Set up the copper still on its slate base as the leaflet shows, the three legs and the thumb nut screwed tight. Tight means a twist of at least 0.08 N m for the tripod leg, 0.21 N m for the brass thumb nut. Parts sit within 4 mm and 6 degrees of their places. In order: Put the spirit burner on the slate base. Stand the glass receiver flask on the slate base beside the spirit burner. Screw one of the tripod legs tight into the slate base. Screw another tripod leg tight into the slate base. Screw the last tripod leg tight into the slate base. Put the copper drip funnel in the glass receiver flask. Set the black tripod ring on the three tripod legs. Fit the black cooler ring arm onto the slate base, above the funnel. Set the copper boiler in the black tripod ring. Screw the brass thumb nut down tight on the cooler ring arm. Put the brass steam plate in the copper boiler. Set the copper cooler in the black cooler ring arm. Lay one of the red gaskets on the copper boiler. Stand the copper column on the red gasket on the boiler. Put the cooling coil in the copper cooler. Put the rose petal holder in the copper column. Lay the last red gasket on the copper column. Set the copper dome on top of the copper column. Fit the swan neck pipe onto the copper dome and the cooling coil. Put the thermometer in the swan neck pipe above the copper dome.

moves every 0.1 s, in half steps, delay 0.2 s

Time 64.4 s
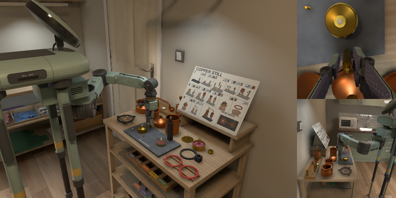C523 R505666553499600500427500568023e423604589

R500500500500432500486
R500500500500464500500
R500500500
R501500502500498500500
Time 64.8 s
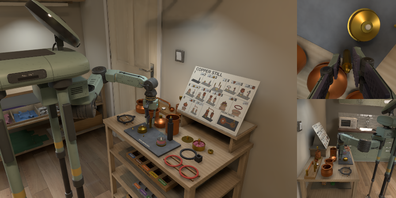C523 R505666553499600500405499532017e423601589

hold
hold
R500500500500504500494
R500500500500524500504
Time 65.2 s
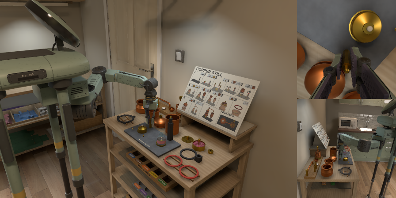C523 R505667553499600500405499531014e423601589

R500500500500550500500
R502500499500578500500e503516503
R502500499500600500500
R502500499498612501500e501520504
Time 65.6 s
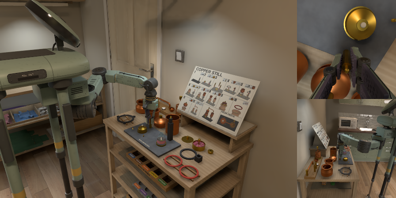C523 R505667553499600500421499561014e423603589

R502500499497614499500
R502500499497614499500e499516503
R502500499497616499500
R502500499500616500500
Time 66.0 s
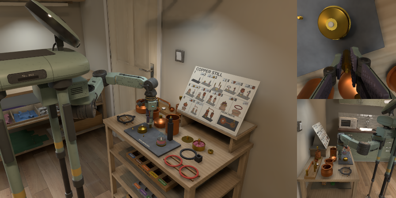C523 R505667553499600500490500599014e423608590

R504500499499616498500e503518501
R503500497497616499500
R503500497497616499500
R501500497497616499500e504518500
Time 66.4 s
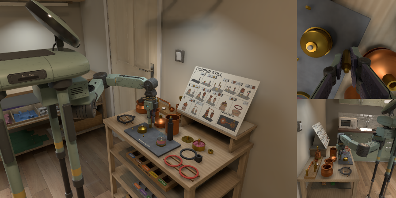C523 R505667553499600500567501574014e424611590

R501500497497614499500
R500500496498614501500e503512501
R500500496498616501500
R500500496498614501500e504514500
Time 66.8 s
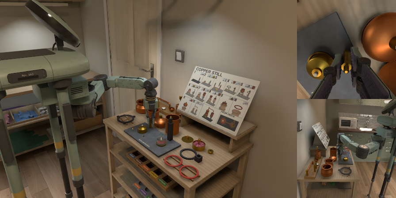C523 R505667553499600500600501500014e424615590

R500500496498612501500
R499500496498592501500e498506501
R499500496496572501500
R499500496496562501500
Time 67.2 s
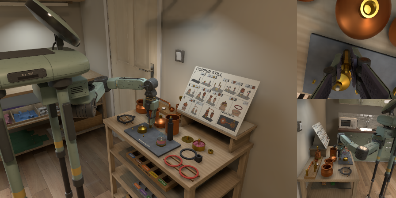C523 R506667553499600501572501430014e425617590

R499500496498562501500
R499500496498556501500e501506502
R499500496498552501500
R499500496498542501500
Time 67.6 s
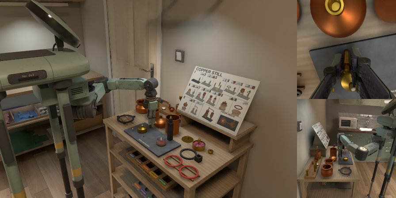C523 R506667553499600501536501407014e425619590

R499500498498534501500
R499500498498528501500
R499500498498520501500
R499500498500510500500
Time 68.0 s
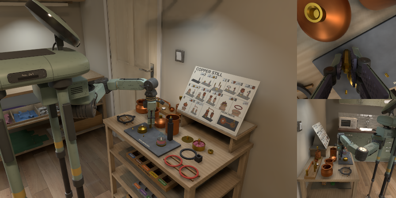C523 R506667553499600500510500401014e425620590

hold
R499500498500502500504
hold
hold
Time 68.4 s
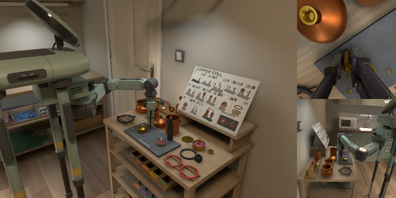C523 R505667553499600500506501400013e425620590

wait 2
R501500497498508501500
R501500497498514501500e499494503
R500500496500518500500
R499500496499516498500
R499500496500514500500
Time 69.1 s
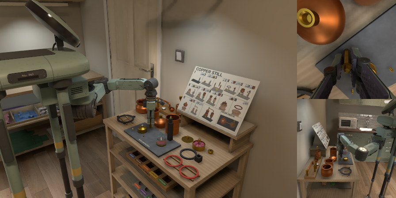C523 R506667553499600500498500400013e425619590

R499500498498512501500
R499500496498510501500
hold
R499500496500504500500
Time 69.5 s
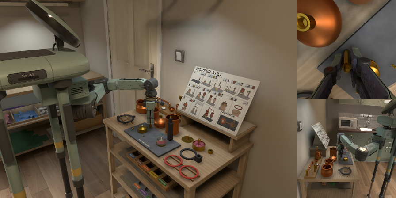C523 R506667553499600500489500401013e425620590

hold
hold
R500500500500500500500
hold
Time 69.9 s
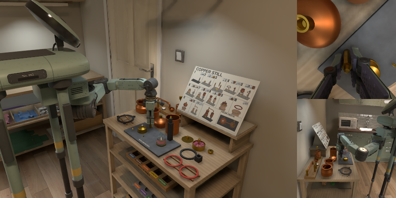C523 R506667553500600500488500401013e425620590

hold
hold
R500500500500500500515
hold
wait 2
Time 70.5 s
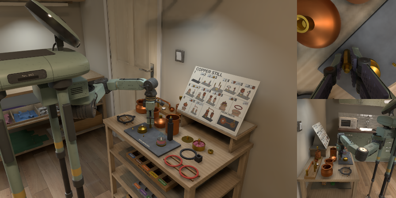C523 R506667553499600500488500401019e425620590

hold
hold
R499486498
R499468498e502476499
R500442506e497434497
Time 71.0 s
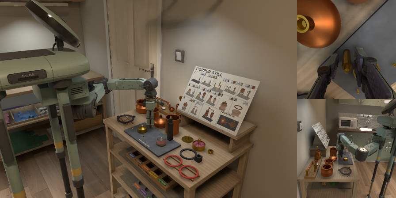C523 R506667553499600500488500401029e425620590

R502422516e496428495
R501424525498500501500e496450495
R504438533498498501506e494466496
R502458535500484500500
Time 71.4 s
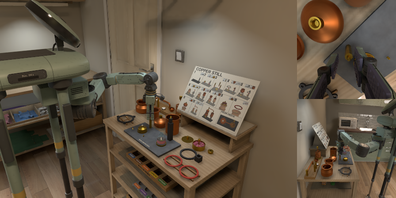C523 R506652556499600500488500401029e424608590

R502472535500468500500
R505480549500452500500
R507484566500442500500e486480497
R506492581500438500500
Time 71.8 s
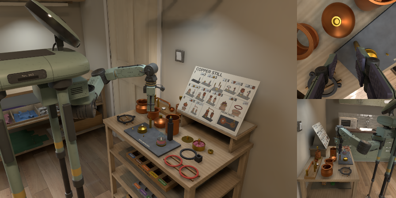C523 R506645563500600499504499400035e422604589

R506496592502436499500
R508498595503436501500e495488498
R508498597502436499500e501488497
R510498596502438499500e506492498
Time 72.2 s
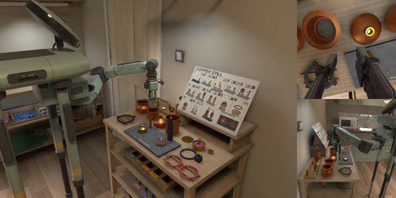C523 R508643580500600499548500412035e420601589

R508500597502438499500e515494499
R509500595502438499500e516494498
R510498596502436499500e525494497
R510498596502438499500e535494498
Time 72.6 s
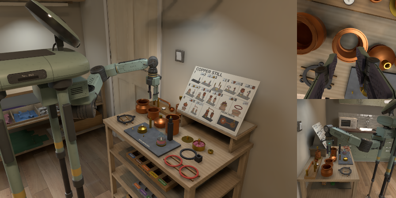C523 R510643603500600499585500448035e423600588

R508498597502438499500e539494496
R507502589503438501500
R508502580503438501500
R508506561504444499500
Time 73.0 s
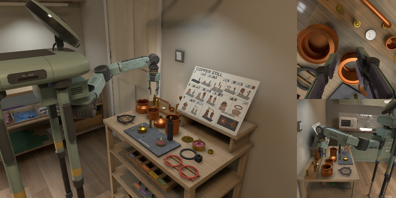C523 R511642623500600499600500491035e431599587

R506510545504454499500
R504522541502472499500
R506532540
R505536530
